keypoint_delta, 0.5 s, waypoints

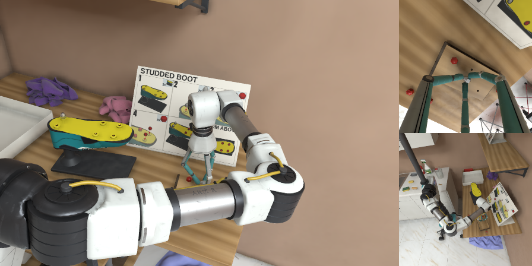R 75 796 804, 8 100 -2, 99 -8 -14, 16, tips 0 -13 198, 14 6 199, -14 7 199. Camera 840, 5 60 80, 100 -8 0

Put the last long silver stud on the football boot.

R543501488434484523403501525t500506499i486495495m513495496
